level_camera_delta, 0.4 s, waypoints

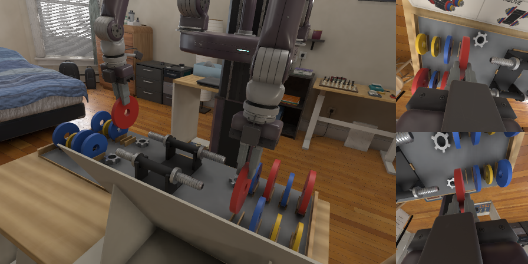R -231 265 769, 9 98 16, -88 0 48, 14. L 134 288 436, -4 100 -6, -88 0 47, 14. Base. Camera 455, 4 43 90, 100 -9 0

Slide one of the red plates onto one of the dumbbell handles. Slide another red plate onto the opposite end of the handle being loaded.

R506497414485500509486 L461501519500500500486 B500500500
